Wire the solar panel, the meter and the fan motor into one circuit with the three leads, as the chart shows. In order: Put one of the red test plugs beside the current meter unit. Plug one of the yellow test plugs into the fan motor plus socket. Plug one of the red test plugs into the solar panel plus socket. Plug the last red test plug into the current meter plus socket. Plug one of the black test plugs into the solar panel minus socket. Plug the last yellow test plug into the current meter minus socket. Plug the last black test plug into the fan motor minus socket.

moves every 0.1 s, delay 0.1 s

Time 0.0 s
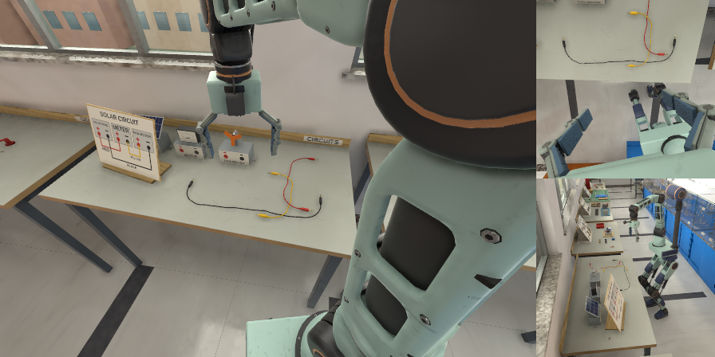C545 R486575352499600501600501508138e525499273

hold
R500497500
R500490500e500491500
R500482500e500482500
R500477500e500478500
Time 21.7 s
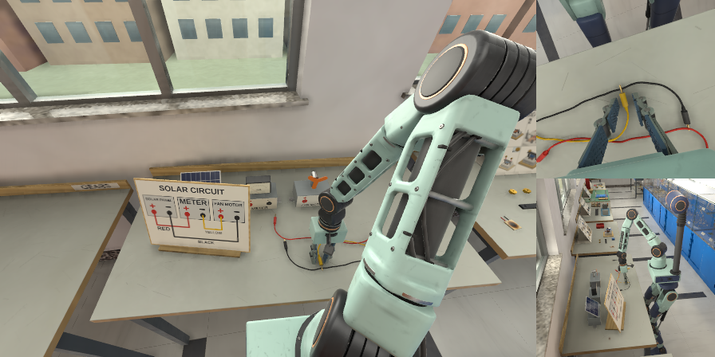C545 R546672330502599487400501494031e562521314

R499503499500500500490
R499503499500500500490
R500502500500500500486
hold
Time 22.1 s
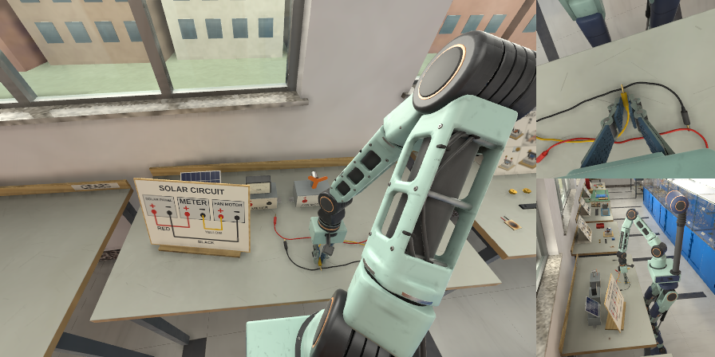C545 R545672329502599487400501494013e562521314

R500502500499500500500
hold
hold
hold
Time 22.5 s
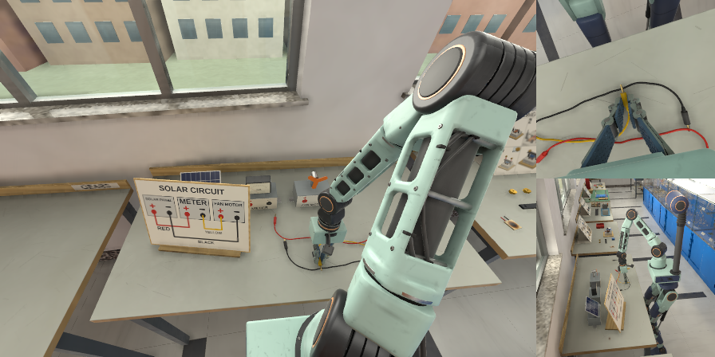C545 R545672329502599487400501494011e562522315

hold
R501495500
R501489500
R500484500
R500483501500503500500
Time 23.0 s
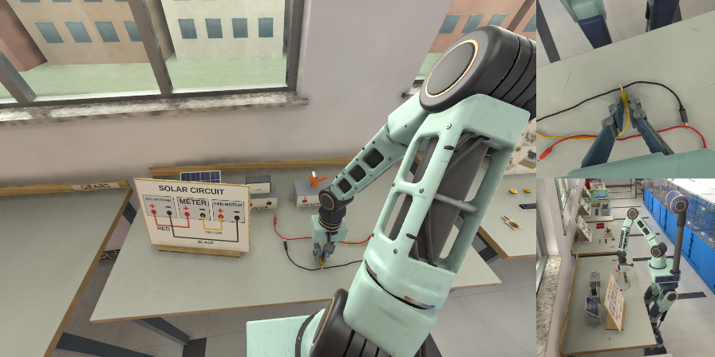C545 R545669329502599487400501494011e563520312

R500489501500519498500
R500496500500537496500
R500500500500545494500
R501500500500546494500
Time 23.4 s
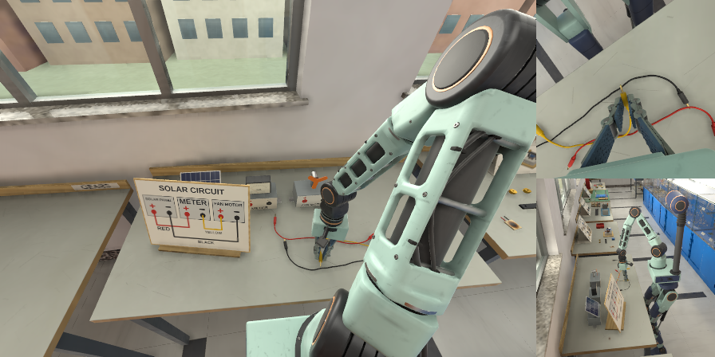C545 R545665330501599486405505531012e561516308

R501499500501545494500
R500500500501546494500
R500500500500545494500
R500500500500546494500
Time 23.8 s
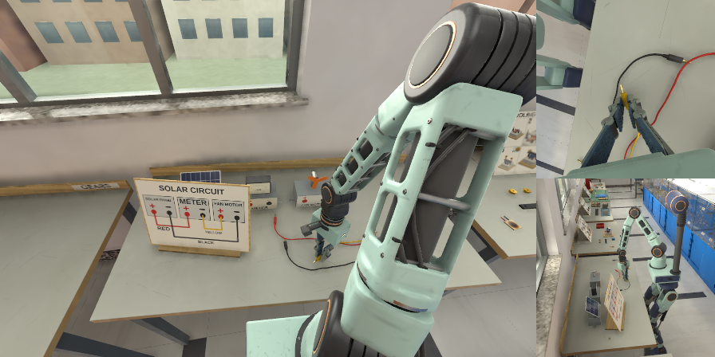C545 R545665330500599487447512584011e554515309

R500499500500546494500
R500499500500546494500
R500500500500546494500
R500500500500546494500
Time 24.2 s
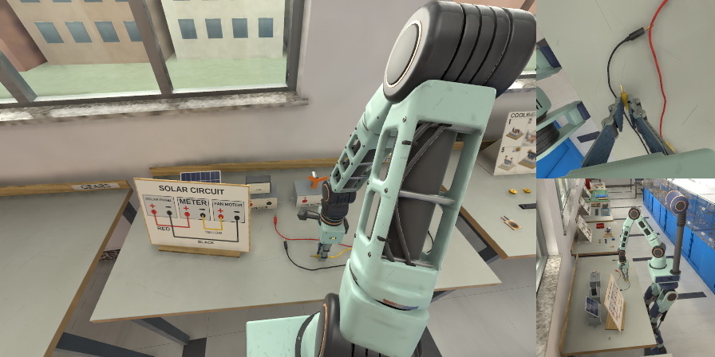C545 R545665331500599487514513598011e547514310

R500500500500546494500
R500498502501543495500
R499490508502532496500
R498481516504519498500
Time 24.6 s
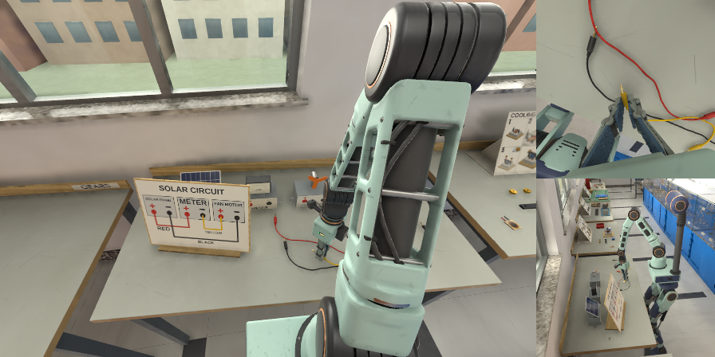C545 R546664332499599488572509569011e541514311

R497480527505515499500
R496484536506516499500
R495492542506516500500e490502505
R495499544506516500500
